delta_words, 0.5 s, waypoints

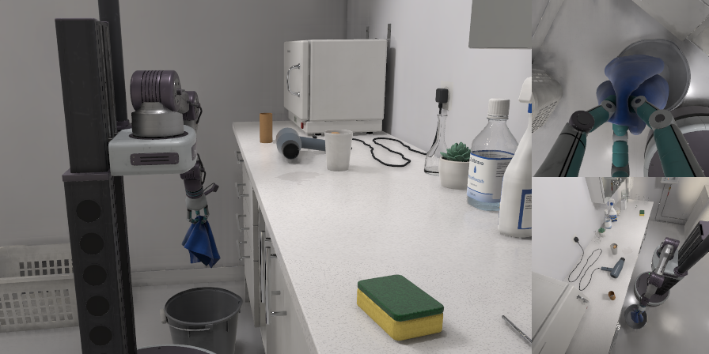R -239 590 1727, 3 90 44, 26 41 -87, 1, tips 0 -7 126, 6 4 124, -6 3 115. Camera 1178, 0 24 97, 100 1 0

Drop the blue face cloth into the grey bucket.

R down 49 tipaway 0 open 37t500537471i463478459m516491488
